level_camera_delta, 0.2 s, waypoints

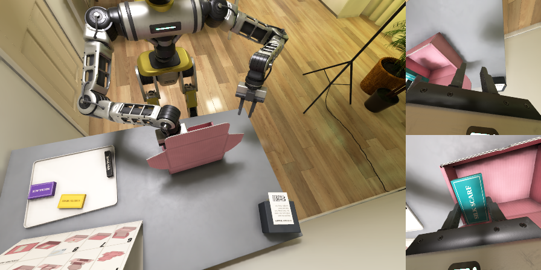R -75 689 324, 0 100 -1, 95 0 32, 56. L 218 619 453, -5 92 -38, 94 -8 -32, 33. Base. Camera 801, 6 87 48, 100 -6 0

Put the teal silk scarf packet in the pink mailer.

R525527507500500499490 L500500500500500500500 B500500500
